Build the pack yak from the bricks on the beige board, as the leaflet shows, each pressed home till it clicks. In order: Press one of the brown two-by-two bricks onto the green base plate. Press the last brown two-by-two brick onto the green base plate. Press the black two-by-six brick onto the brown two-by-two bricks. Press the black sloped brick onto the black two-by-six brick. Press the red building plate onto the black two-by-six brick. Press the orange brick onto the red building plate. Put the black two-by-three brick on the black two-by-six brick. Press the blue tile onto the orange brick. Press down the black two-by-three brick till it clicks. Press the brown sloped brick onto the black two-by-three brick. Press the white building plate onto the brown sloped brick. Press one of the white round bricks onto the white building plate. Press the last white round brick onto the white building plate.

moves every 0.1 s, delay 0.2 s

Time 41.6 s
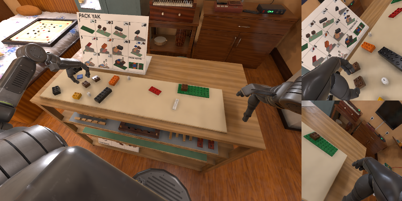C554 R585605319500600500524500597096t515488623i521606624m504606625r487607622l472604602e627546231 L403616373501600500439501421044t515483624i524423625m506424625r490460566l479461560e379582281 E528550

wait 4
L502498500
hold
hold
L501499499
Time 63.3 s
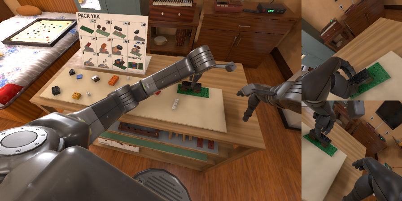C554 R585605319500600500524500597096t515488623i521606624m504606625r487607622l472604602e626546231 L546612359500600500479500402020t515471624i523435625m506436625r490460566l479461559e469596322 E528550

L499509500t500498500i500504500m500505500
L498512499
L498512498t500496500i500504500m500505500e496503498
L498516497t500496500i500504500m500505500e496504498
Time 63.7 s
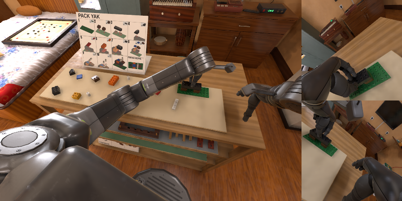C554 R585605319500600500524500597096t515488623i521606624m504606625r487607622l472604602e626546231 L546613359500600501479501402010t515468624i523441625m506444625r490460566l479461559e469597322 E528550

L499519497t500496500i500506500
Lt500496500i500506500
Lt500496500i500506500
Lt500496500
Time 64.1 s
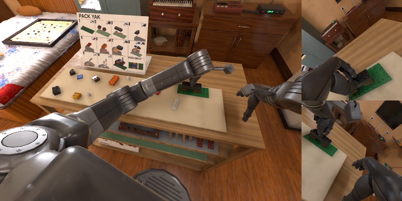C554 R585605319500600500524500597096t515488623i521606624m504606625r487607622l472604602e627546232 L547614361502600503479503402002t515463624i524444626m506449625r490460566l479461559e469597322 E528550

Lt500496499i499505498m500502499
Lt501486495i498510496m500507497r500500498l500500498
L499516495t502477489i497515493m499511494r500500497
L499510495t502474487i496517492m499511493l501500497
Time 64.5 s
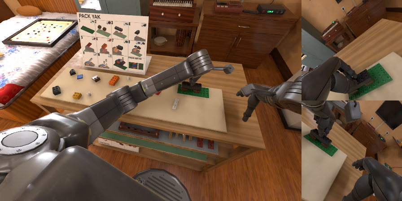C554 R585605319500600500524500597096t515488623i521606624m504606625r487607622l472604602e627546232 L547614361502600503480504402000t516461625i524445627m506450625r490460566l479461559e469597322 E528550

L499504495r500500497
L499497497t502478489i497511495m500506496r500500497l501499497
L498493497i498512495
L498494495r500500497l500500498
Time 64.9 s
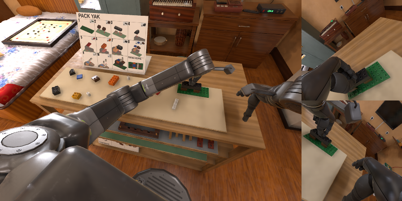C554 R585605319500600500524500597096t515488623i521606624m504606625r487607622l472604602e626546232 L546614359500600501479501402000t515456622i522449625m505457621r490460562l479461556e468597322 E528550

L497494495t502485492i496511495m501503498r500500499
L497495497t501496498i497504498m501497501r500500502l500500502
L498499499t499505504i499500501m502492505r500500506l500500506
L499506500t500503502i499503499m501494503l500500505
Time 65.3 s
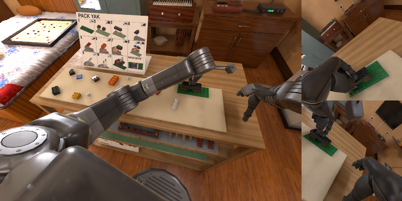C554 R585605319500600500524500597096t515488623i521606624m504606625r487607622l472604602e626546231 L546612357500600500479500402000t516452621i524449625m504457621r490460560l479461554e469597322 E528550

L499511499t501492497i498510496m501500500r500499500l500500501
L498511499t502482490i496515493m500507496r500500497l500500497
L498512498t502481490i495517493m499508496l501500497
L499515498t501481490r500500497l501499498
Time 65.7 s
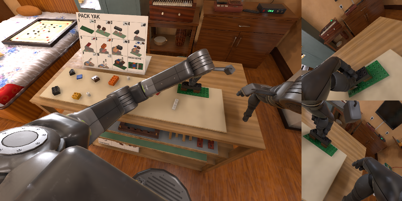C554 R585605319500600500524500597096t515488623i521606624m504606625r487607622l472604602e626546231 L546614358500600501479501402000t517452622i525447626m506454622r490459564l479461558e468597321 E528550

L499516498t501480490r500500497l501499498
Ll500500498
Lt501480491r500500497l500500498
L498516499t501479489l500500498
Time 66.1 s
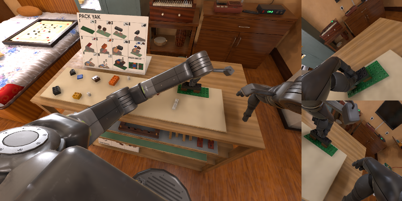C554 R585605319500600500524500597096t515488623i521606624m504606625r487607622l472604602e627546232 L547614359502600502479502402000t517453622i524449626m507456622r491460560l479460555e468598322 E528550

Lt501480490r499499498l500499498
L498514499t500485493i497512495m499503498
L498506499t499490496i498510496m499501499r499498499
L498497498r500499500
L499491498r500499501l500500501
L497486498t500490495
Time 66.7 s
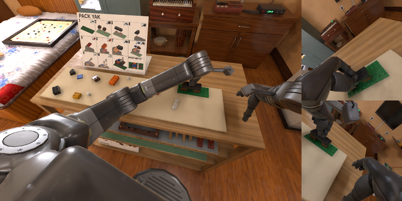C554 R585605319500600500524500597096t515488623i521606624m504606625r487607622l472604602e627546232 L546614358501600501479502402000t517453622i525449626m506456622r490459557l479459552e468598322 E528550

L484487502500498500500t500499499i498503499m500494502r500500502
L468494507500496500500t499517502i499487501m501484502r500501505l500500503e476499505
L449501512500494500500t498529502i499476500m501473503r500501504l501502505e460504505
L437503515500493500500t498530503i499478499m501477503l501502505e449506502
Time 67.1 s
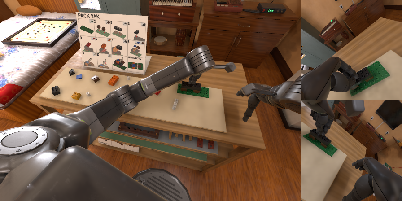C554 R585605319500600500524500597096t515488623i521606624m504606625r487607622l472604602e626546231 L544610358500600500480500402000t517452622i526449626m506455622r490458559l478459553e467597322 E528550

L432502516500492500500t499518501i499486499m500482501r500500502e447506499
L432500517500491500500r500500502l500500502e447502496
L431501518500491501500r500500502e446499494
L431502518500492501500r500500502e445496492
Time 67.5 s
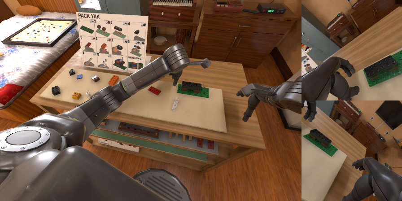C554 R585605319500600500524500597096t515488623i521606624m504606625r487607622l472604602e627546231 L522611363500600500489500401038t515481624i524426625m507429625r490459563l479461558e450599323 E528550

L430502518500492500500
L430501517500492500500r500501501
L430500516500491500500
L430500515500491500500
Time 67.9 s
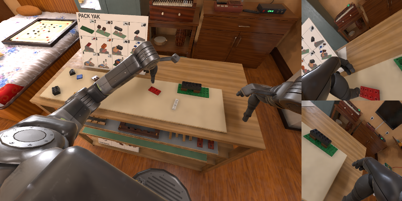C554 R585605319500600500524500597096t515488623i521606624m504606625r487607622l472604602e627546231 L495612370500600501500501400044t515483625i524424625m506424625r490459565l479461559e427598319 E528550

L432500516500491500500
L432500517500492501500
L432500517500492501500e459476481
L432499517500491501500e462473481
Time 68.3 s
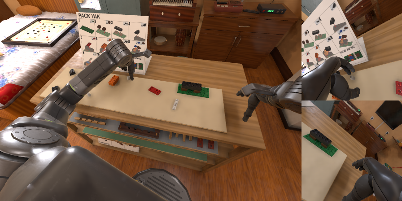C554 R585605319500600500524500597096t515488623i521606624m504606625r487607622l472604602e627546231 L467613377500600500512500401044t515483625i524424625m506424625r490460566l479461559e408593312 E528550

L433499516500491500500
L433500516500491500500
L432500515500492500500
L432499515500492500500
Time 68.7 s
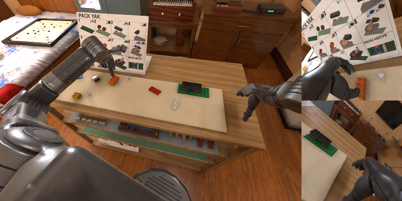C554 R585605319500600500524500597096t515488623i521606624m504606625r487607622l472604602e627546231 L440613384500600500524500403044t515483625i524424625m506424625r490460566l479461559e393583304 E528550

L432498515501491501500
L433499516501491501500
L433499516500492501500
L433499517500492501500
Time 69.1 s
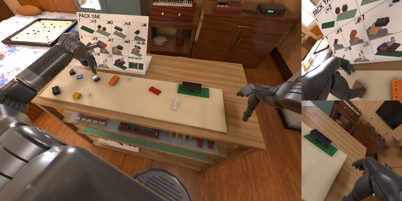C554 R585605319500600500524500597096t515488623i521606624m504606625r487607622l472604602e627546231 L413613391500600500535500406044t515483625i524424625m506424625r490460566l479461559e385575298 E528550

L434499516500492501500
L440500514501492501500
L458506509501494500500
L477511504
